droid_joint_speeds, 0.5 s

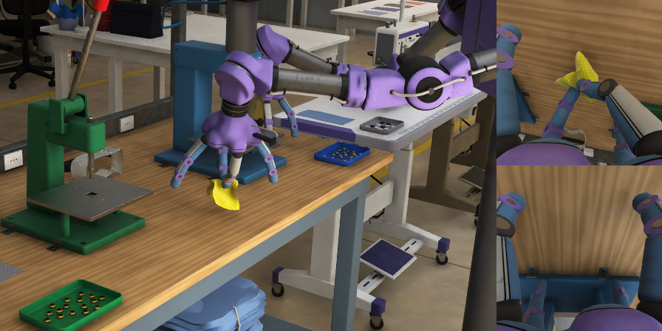R joints 22 29 92 91 -150 -28, 569 -451 42, 0 0 -100, 0 100 0, 195, tips 0 -110 179, 109 0 179, 0 109 179, -109 0 179. L joints 65 -10 30 47 -113 -41, 788 64 93, 2 -25 -97, -4 97 -25, 0, tips 0 7 179, 115 0 177, 0 -12 179, -116 0 177. Camera 1201 1795 737, -25 -91 -32, -97 25 4

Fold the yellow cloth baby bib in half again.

[0.00, 0.00, 0.00, 0.00, 0.00, 0.00, 0.00, 0.000, 0.000, 0.000, 0.000, 0.000, 0.000, 0.000, 0.000, 0.000, 0.000, 0.000, 0.000, -0.30, 0.01, 0.47, 0.17, 0.19, 0.43, 1.00, 0.000, 0.000, 0.000, 0.000, 0.000, 0.000, 0.000, 0.000, 0.000, 0.000, 0.000, 0.000]
